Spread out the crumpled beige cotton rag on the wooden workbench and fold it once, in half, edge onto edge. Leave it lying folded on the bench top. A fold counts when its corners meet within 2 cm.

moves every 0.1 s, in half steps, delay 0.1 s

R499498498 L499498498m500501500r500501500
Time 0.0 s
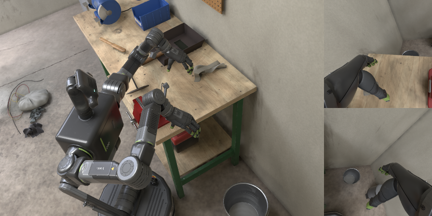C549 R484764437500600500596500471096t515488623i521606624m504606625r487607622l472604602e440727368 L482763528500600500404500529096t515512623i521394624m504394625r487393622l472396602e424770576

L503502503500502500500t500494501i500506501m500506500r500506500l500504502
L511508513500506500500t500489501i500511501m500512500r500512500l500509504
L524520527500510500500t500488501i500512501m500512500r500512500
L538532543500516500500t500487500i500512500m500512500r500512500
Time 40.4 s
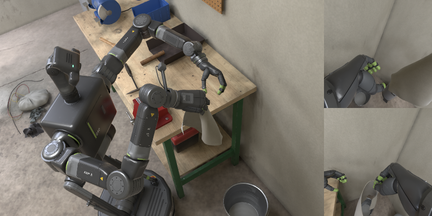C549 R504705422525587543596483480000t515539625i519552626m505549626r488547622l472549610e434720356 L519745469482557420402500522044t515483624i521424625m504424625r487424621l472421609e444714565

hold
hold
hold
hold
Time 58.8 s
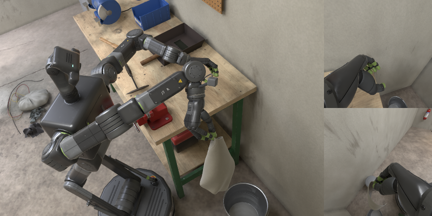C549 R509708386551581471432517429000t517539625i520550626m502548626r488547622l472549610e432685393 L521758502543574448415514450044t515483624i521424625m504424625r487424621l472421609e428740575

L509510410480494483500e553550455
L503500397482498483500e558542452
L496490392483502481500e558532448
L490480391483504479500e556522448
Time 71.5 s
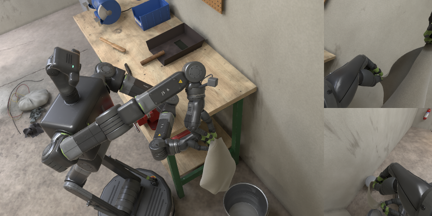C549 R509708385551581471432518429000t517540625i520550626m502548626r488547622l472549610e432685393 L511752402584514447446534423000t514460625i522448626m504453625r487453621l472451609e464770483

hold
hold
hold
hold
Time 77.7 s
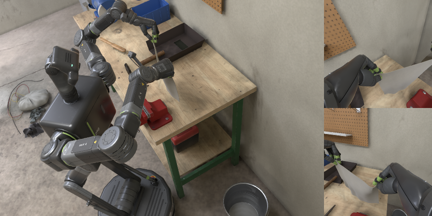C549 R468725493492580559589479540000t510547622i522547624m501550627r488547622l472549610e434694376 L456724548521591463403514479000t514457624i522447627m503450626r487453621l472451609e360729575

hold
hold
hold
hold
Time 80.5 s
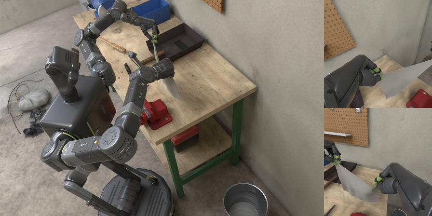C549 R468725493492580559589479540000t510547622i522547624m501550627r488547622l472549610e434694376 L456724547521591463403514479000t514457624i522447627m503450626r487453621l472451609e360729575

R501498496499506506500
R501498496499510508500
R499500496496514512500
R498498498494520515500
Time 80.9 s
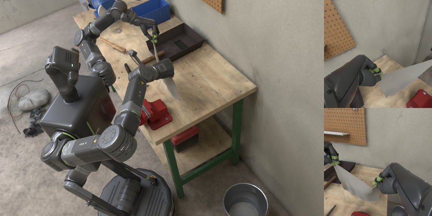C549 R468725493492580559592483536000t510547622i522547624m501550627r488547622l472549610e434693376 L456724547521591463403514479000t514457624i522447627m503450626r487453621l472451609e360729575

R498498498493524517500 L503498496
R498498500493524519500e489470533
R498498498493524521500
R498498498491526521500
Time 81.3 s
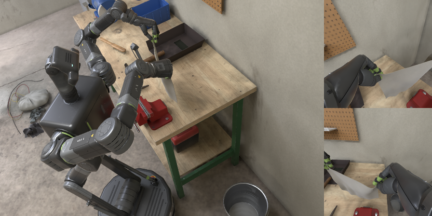C549 R467725493491582556598496521000t510547622i522547625m501550627r488547622l472549610e433688381 L456724548521591463403514479000t514457624i522447626m503450626r487453621l472451609e360729575

R498498498491526521500
R498498498493526521500
R498500498493524519500
R500498498493522517500
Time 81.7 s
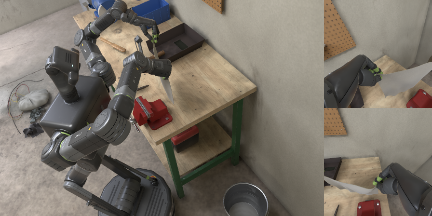C549 R466725493489584554599511503000t510547622i522547625m501550627r488547622l472549610e431684387 L456724548521591463403514479000t514457624i522447626m503450626r487453621l472451609e360729575

R500498498494518513500
R500498498497514510500
R501498496497508508500
R501500496499504504500
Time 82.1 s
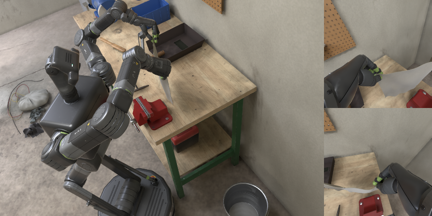C549 R466725493488585552598519491000t510547622i522547625m501550627r488547622l472549610e430682391 L456724548521591463403514479000t514457624i522447626m503450626r487453621l472451609e360729575

hold
hold
hold
hold
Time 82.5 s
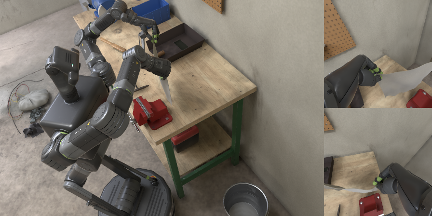C549 R466725493487585552597520490000t510547622i522547625m501550627r488547622l472549610e430682392 L456724547521591463403514479000t514457624i522447626m503450626r487453621l472451609e360729575

R503502496e507512505 L503502496
R503516496e522548503 L503514496e489504494
R503534496e536586503 L503532496e483514489
R503550496500500502500e542608504 L503548496e484528487
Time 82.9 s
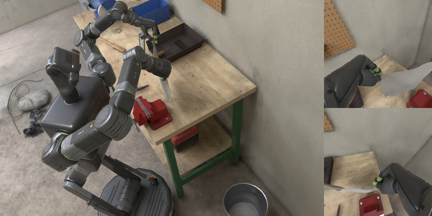C549 R466727493487585552597520490000t510547622i522547625m501550627r488547622l472549610e431685392 L456726547521591463403514479000t514457624i522447626m503450626r487453621l472451609e359729574

R503554496e540608506 L503554496e486538488
R503550496e529592508 L503548496e490536488
R502548498e525588510 L503546496e494540489
R500548498e525590512 L501546496e498544490
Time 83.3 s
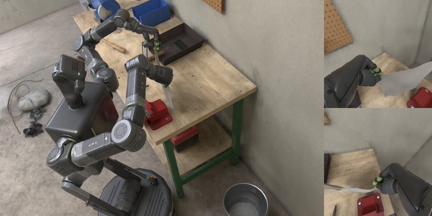C549 R466737493487585552597521490000t510547622i522547625m501550627r488547622l472549610e439706392 L457737547521591463403514479000t514457624i522447626m503450626r487453621l472451609e356735572

R500546498e526594514 L500546498e498546490
R501534496e524586518 L500534498e498540490
R500518498e519572521 L500518498e501530492
Re511544518
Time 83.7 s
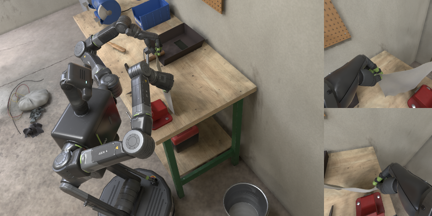C549 R466746493487585552597521491000t510547622i522547625m501550627r488547622l472549610e444724394 L456745547521591463403514479000t514457624i522447626m503450626r487453621l472451609e355743570

R500498498
hold
hold
hold
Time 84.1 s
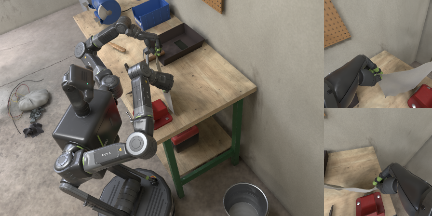C549 R466746493487585552597521490000t510547622i522547625m501550627r488547622l472549610e445729396 L456745547521591463403514479000t514457624i522447626m503450626r487453621l472451609e355745569

hold
hold
hold
hold
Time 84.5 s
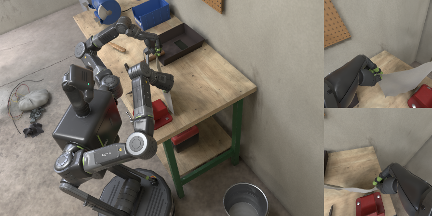C549 R466746493487585552597521490000t510547622i522547625m501550627r488547622l472549610e445729396 L456746547521591463403514479000t514457624i522447626m503450626r487453621l472451609e355745569

hold
hold
hold
hold
hold
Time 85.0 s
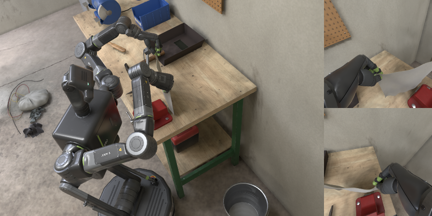C549 R466746493487585552597521490000t510547622i522547625m501550627r488547622l472549610e445729396 L456746547521591463403514479000t514457624i522447626m503450626r487453621l472451609e355745569

R512510498e498494498 L510510500500500502500e517516509
R527520498e497486493 L522524501499500506500e534528519
R543536496500500498500e496484489 L536542505497500510500e550540528
R553544500501500496500e495484491 L547552507496500512500e551526526
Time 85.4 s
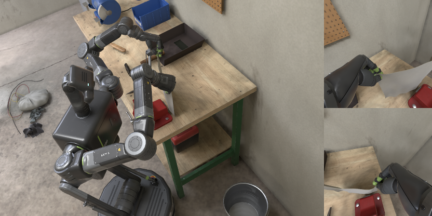C549 R469749493487585551597521491000t510547622i522547625m501550627r488546622l472549610e445728395 L459749548519591463403512479000t514457624i522447626m503450626r487453621l472451609e358747571

R559552501501496492500e495484491 L551558508498500512500e539512520
R558552503502492488500e495484495 L553558508499498510500
R556552504502488484500e496486501 L553556508
R553554508503486482500e501502506 L556552506499500504500
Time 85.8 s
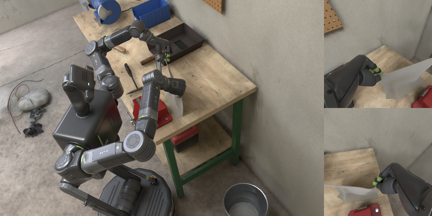C549 R480759494490585552599515494000t510547622i522547625m501550627r488547622l472549610e444725393 L468760550512591461402504479000t514457624i522447627m503450626r487453621l472451609e367750575

R555554508503486480500e507524505 L555552508501500504500e537482512
R555556510505484481500e517552509 L555552508
R555558510505484481500 L555552510502498502500
R555558510505484481500 L555550508500500502500
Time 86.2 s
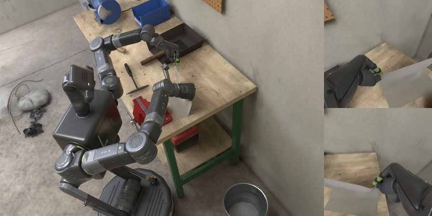C549 R491770497495585553600503505000t510547622i522547624m501550627r488547622l472549610e445729393 L479771552510591461402502479000t514457624i522447627m503450626r487453621l472451609e374748578

R555556510505484479500 L557552509499500504500
R555554510506482477500e511570510 L557550511
R555554510508482475500e509582509 L557550511499498504500
R557554511510480475500e506582515 L559548511
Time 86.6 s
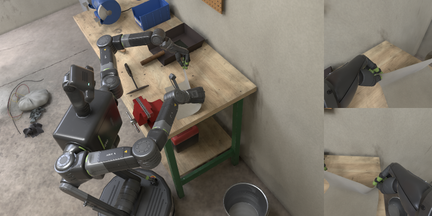C549 R502781499501583555598488517000t510547622i522547624m501550627r488547622l472549610e448741394 L490782555508591460402499479000t514457624i522447627m503450626r487453621l472451609e384747580

R557552511512478475500e501584520 L559548509499500504500
R557552511511478477500e496576526 L559546509
R555550510509480477500e494566538 L555544510499500504500
R549546509509482479500e491552543 L551540510
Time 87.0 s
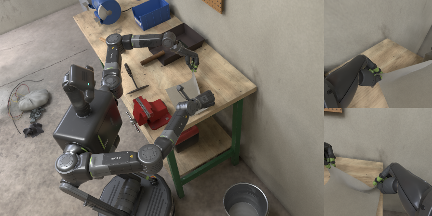C549 R514792502505579561591472529000t510547622i522546624m501550627r488547622l472549610e448756397 L502792557505591459402497480000t514457624i522446627m503450626r487453621l472451609e396748582

R543538509509484479500e489546547 L543534509500498502500
R536528505509488483500 L534530505
R524518502506494489500 L522518503
R510510500503498494500
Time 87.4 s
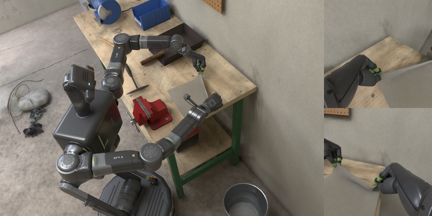C549 R522799504508575566584459537000t509548622i522546624m501551627r488547622l472549610e446766404 L511799559504591459402495479000t514456624i522446627m503450626r487453621l472451609e406749581

hold
hold
R496496497
hold
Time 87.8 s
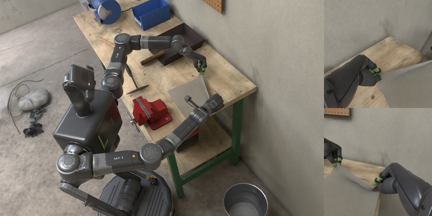C549 R523800505509574567583458536000t509548622i522546624m501551627r488547622l472549610e445769407 L511800559504591459402495479000t514456624i522446627m503450626r487453621l472451609e407749581

hold
L498498500
hold
L496496499
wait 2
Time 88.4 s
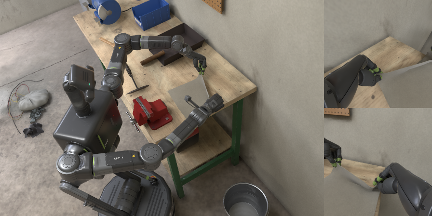C549 R523800505509574567583458536000t509548622i522546624m501551627r488547622l472549610e445769407 L511800559504591459402495479000t514456624i522446627m503450626r487453621l472451609e407749581

hold
R495486495 L488488496
R491474495500502502500 L477478494501500496500
R485460492500504502500 L463462490503502492500
R477452491502506502500e511456469 L451454489504502488500
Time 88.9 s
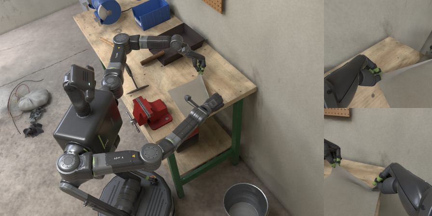C549 R523798504509574566583458536000t509548622i522546624m501551627r488547622l472549610e446767405 L509798559505591459402496479000t514456624i522446627m503450626r487453621l472451609e405749581

R473450488502508502500 L446454486502502486500
R472456488501510504500 L442458485502502484500
R470464487501510504500 L438466483503502482500t505471486e422506492
R464476484501512506500e501508468 L434476480503502480500e413512487
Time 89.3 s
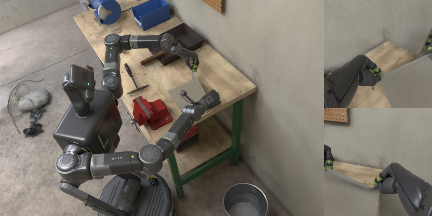C549 R519789503511574566586459531000t510548622i522546624m501551627r488547622l472549610e448760398 L500790556513591461402506480000t514457624i522446627m503451626r487453621l472451609e391747581

R456490481501514506500e497520465 L435490478504504476500
R449500478501514504500e495532467 L435502476504504476500
R443514477501514504500e491540466 L437514476504504476500
R441524475501514504500e491538468 L439526477504504476500
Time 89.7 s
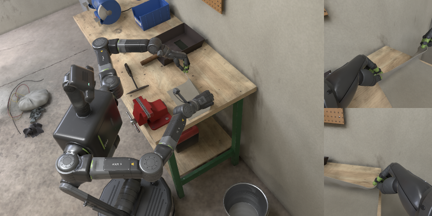C549 R511786500514574566590462523000t510548622i522546624m501551627r488547622l472549610e447765391 L488787553526589464404521482000t514457624i522446627m503451626r487453621l472451609e374749578

R443532475501512506500 L443534477503502478500
R447538476501510506500 L445540476503502482500
R453542477501506504500 L453542477502502488500
R455548477 L457548477501502492500t505470485
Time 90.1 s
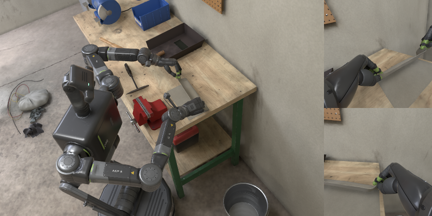C549 R500792495518574565593465514000t510547622i522546624m501551627r488547622l472549610e445773384 L476793548539585465408535484000t514457624i522447627m503451626r487453621l472451609e359753571

R461552480 L463552480e470500481
R464552482500500500500 L466554481e482494487
R473544488 L476546486500500500500e489498492
R483536489 L485536490
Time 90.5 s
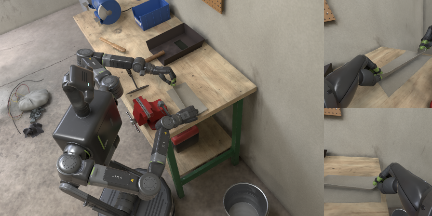C549 R491802491518574565593465513000t510547622i522546624m501551627r488547622l472549610e441783380 L468803545542584466409539485000t513457624i522447627m503451626r487453621l472451609e351754567

R493518493 L493518493
L499506496
hold
Rr500499499
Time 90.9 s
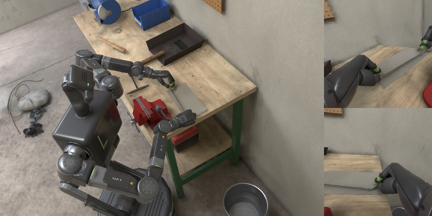C549 R489806490519573565593465513000t510547622i522546624m501551627r487548622l472549610e439787378 L466808544542584466409540485000t513457624i522446627m503451626r487452622l472451609e350755566

hold
Rt508520490i498489495m503491495r500501500l500501500 Lt505474488i497519492m501507496r500499500l500499500
Rt507505497i499501499m503499496r499510502l499509501 Lt503490494i498507496m501497498r500493501l499494501
Rt506486502i500513502m502513500r498515500l499515501 Lt502508499i499492500m501490500r500488501l499486501
R503504496t505482502i502517501m501510497r499517500l500517500 Lt502514500i499488499m501487499r500484500l500486500
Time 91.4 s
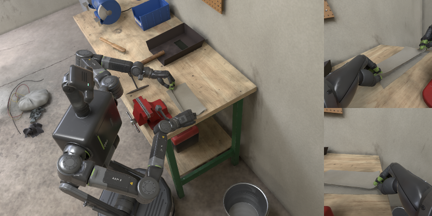C549 R488806490519574565593465513000t508547621i520548624m502554627r487552622l471554610e439787378 L466808544542584466409539485000t513458624i522445626m503447626r487449622l471447610e350755566

Rt506477503i501517501m500513498r500512499l501509499 Lt502515501i499486500m500487500r500488499
Rt506482501i501516499m502510498r502507499l501505499 Lt500510501i500493499m500492500r500492499l501494499
Rt503493501i500507500m502505500r501503500l501503499 Lt499508501i500499499m500497500r500497500l501496500
Rt501501500i500501500m501500500 Lt499507501
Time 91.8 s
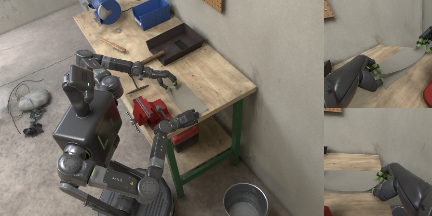C549 R489807490519574565593465513026t515525624i521566625m503567625r487567621l472567610e439787378 L466808544542584465409539485020t516468623i521433626m504434625r487435621l472435609e350755566

Rt499505500i500501501m500501501r500498500l500499500 Lt498508501i500501500m500501500
Rt500512498i500496499m500499500r500497500
Rt501517496i499493498m500497499r500497500 Le503490505
Rt501515496r500498500l500498500 Lt498508502e513478508
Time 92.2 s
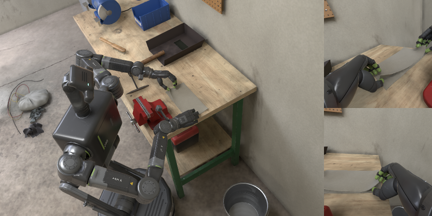C549 R489807490518574565593465513021t516531623i521567625m504568625r488566622l472567609e439787378 L466808544542584465409539485021t516471623i521434625m504434625r487434621l473432609e350755566

Rt500507498r500498500 Le516462513
Rt499497501i500500501r500498500l500498500 Lt497507502e522458513
R502496498t499493502i501502501m500501501l500498500 L500500498t497507502e528442512
R503496496t499493502r500498500 L500498498e538428516
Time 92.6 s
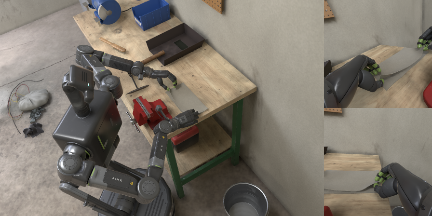C549 R489807490518574565593465513010t516539621i520563624m504565624r488563622l472565609e439787378 L466807544542584465409539485022t516471624i521434625m504434625r487434621l473432609e353749568

R506494485t500495502i500502501 L497494508t497508501
R510494471t500496501l500499500e501486478 L490492515
R514492458t500492501i500502500m500501500r500506500l500505500e499482465 L484488526t497505500
R515490452r500506500e498482461 L481484532t498502500
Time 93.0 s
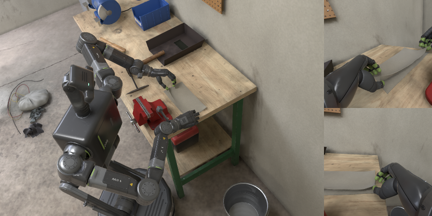C549 R490806488519574565593465513017t515533623i521565625m504566625r488561622l472564609e439786376 L465807546542584466409539485027t515476625i521434625m504434625r487434621l473432609e361731570

R516482450i500501500e498478461 L485476532t500497499
R517468454 L491464533t502495499
R518450460 L499448534t502495499
R520436461 L504436539
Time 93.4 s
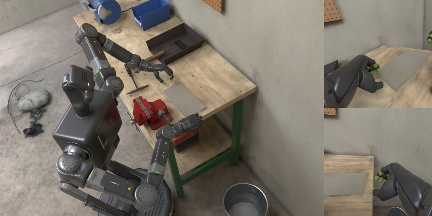C549 R493802478519574565593465513025t515527624i521567625m504567625r488567622l472569609e438781368 L462801554542584465409539485025t514475625i521434625m504434625r487434621l473432609e367716567

R520426459 L507426537t501498500
R520424459e507432469 L507426537e554414453
R515442468 L504444525t500499500e590412453
R509466481 L504468513e620424457
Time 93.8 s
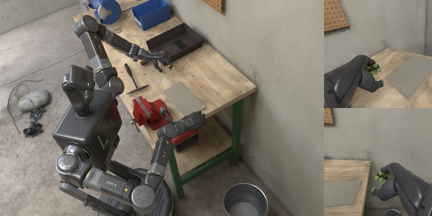C549 R497787471519574565593465513025t515527624i521567625m504567625r488567622l472569609e440770362 L463787562542584466409539485023t515472624i521434625m504434625r487434621l473432609e374700559

R506484489 L505482509e634442459
R505484491 L505484509498500500500e654456456
R505484491 L503484509e678474448
R506484489 L503484507500500500500e686500445
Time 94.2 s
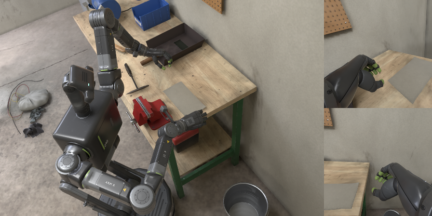C549 R498783468518574565593465513025t515527624i521567625m504567625r488567622l472569609e440765359 L463783564541584465409538485023t515472624i521434625m504434625r487434621l473432609e400686550

R504484488 L503486507e680528448
R504482488 L501484508e667552452
R503482490 L501484508500498498500e658576457
R504478486 L500480510e646596459
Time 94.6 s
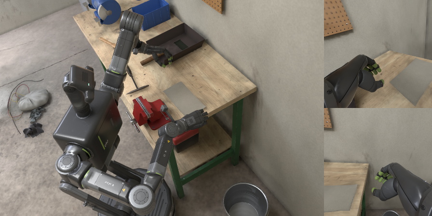C549 R499781467518574565593465513025t515527624i521567625m504567625r488567622l472569609e440763358 L464780565541584465409538485023t515472624i521434625m504434625r487434621l473432609e436690539

R504474486 L500478510500500498500e607590474
R501482490 L499484508e556556488
hold
hold
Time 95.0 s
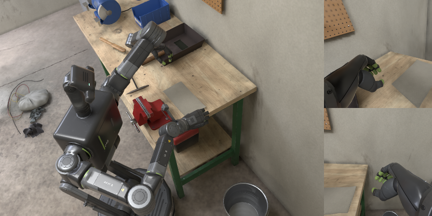C549 R500777465518574565593466513025t515527624i521567625m504567625r488567622l472569609e439759357 L465777567541584465409539486023t515472624i521434625m504434625r487434621l473432609e458705533

hold
hold
L498498498
hold
R496498499
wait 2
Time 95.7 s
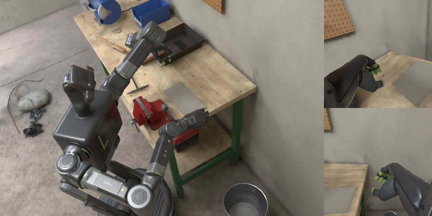C549 R500777465518574565593465513025t515527624i521567625m504567625r488567622l472569609e439759357 L464777567542584465409539485023t515472624i521434625m504434625r487434621l473432609e458705533

R498498500
hold
hold
hold
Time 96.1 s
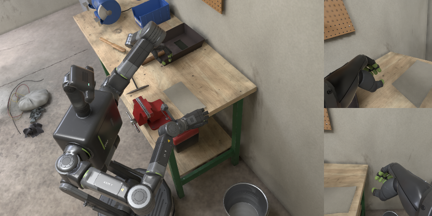C549 R500777465518574565593465513025t515527624i521567625m504567625r488567622l472569609e439759357 L464777567542584465409539485023t515472624i521434625m504434625r487434621l473432609e458705533

hold
hold
hold
hold
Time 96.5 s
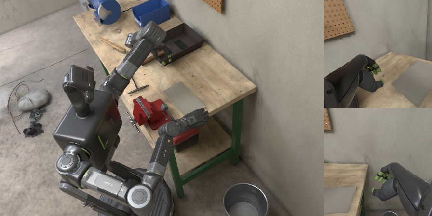C549 R500777465518574565593465513025t515527624i521567625m504567625r488567622l472569609e439759357 L464777567542584465409539485023t515472624i521434625m504434625r487434621l473432609e458705533

done
